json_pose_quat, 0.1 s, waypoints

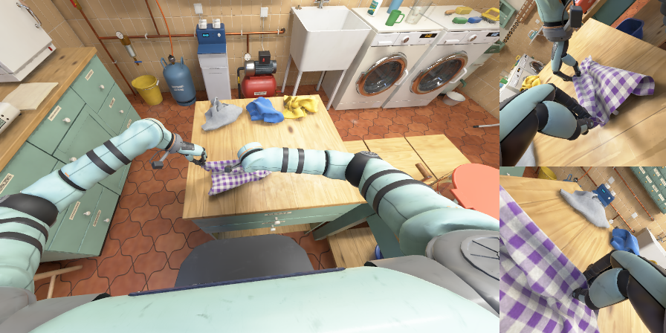R 466 -32 858, 0 0 -100, 100 0 0, 0, tips 11 37 102, 18 45 105, 4 45 105. L 452 141 904, 0 0 -100, -18 98 0, 0, tips 15 -40 102, 16 -48 106, 4 -37 101. Base. Head -6 54. Camera 97 -6 1425, 53 -6 -85, -10 -100 1
{"right": {"position": [0.466, -0.032, 0.858], "rotation": [0.001, -0.706, -0.708, -0.002], "gripper": 0.000, "thumb": [0.011, 0.037, 0.102], "index": [0.018, 0.045, 0.105], "middle": [0.004, 0.045, 0.105]}, "left": {"position": [0.452, 0.141, 0.904], "rotation": [0.001, 0.089, -0.996, 0.002], "gripper": 0.000, "thumb": [0.015, -0.040, 0.102], "index": [0.016, -0.048, 0.106], "middle": [0.004, -0.037, 0.101]}, "base": [0.000, 0.000, 0.000], "head": [-0.100, 0.949]}

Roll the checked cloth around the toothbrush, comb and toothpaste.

{"right": {"position": [0.464, -0.032, 0.853], "rotation": [0.000, -0.706, -0.708, -0.003], "thumb": [0.016, 0.056, 0.093], "index": [0.016, 0.029, 0.097], "middle": [0.004, 0.039, 0.101]}, "left": {"position": [0.449, 0.142, 0.902], "rotation": [0.002, 0.084, -0.996, 0.001], "thumb": [0.016, -0.057, 0.094], "index": [0.017, -0.028, 0.097], "middle": [0.004, -0.036, 0.100]}, "head": [-0.098, 0.944]}
